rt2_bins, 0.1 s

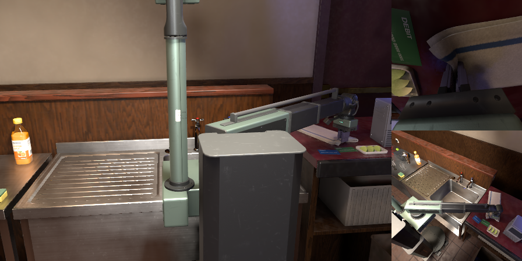R 498 -630 439, 1 1 -100, 93 36 1, 9. Base. Camera -968 207 966, 95 -9 -30, -10 -100 -1

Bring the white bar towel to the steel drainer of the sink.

0 129 129 128 131 121 126 244 128 128 128
